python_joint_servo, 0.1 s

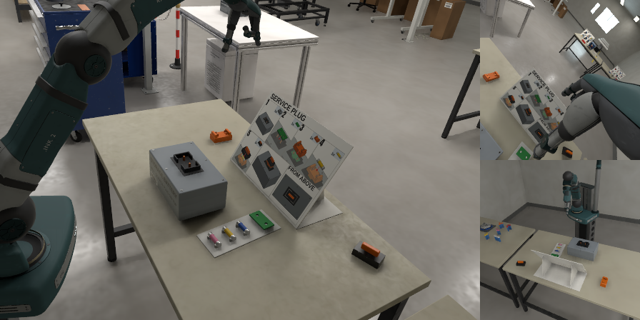R joints -35 29 39 76 0, 564 368 513, 0 0 -100, 82 57 0, 72, tips 15 -12 123, 16 105 124, 6 44 74. Torso joints 608. Base. Camera 382 -640 816, 17 82 -54, 99 -14 9
arm.servo_j([-0.605, 0.505, 0.673, 1.318, 0.004])
arm.gripper.move(0.072)
arm.move_thumb(0.015, -0.012, 0.123)
arm.move_index(0.016, 0.105, 0.124)
arm.move_middle(0.006, 0.044, 0.074)
torso.move(0.608)
base.move(0.000, 0.000, 0.000)

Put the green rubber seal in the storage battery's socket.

arm.servo_j([-0.604, 0.503, 0.675, 1.317, 0.003])
arm.move_index(0.016, 0.106, 0.124)
base.move(0.000, 0.000, -0.118)
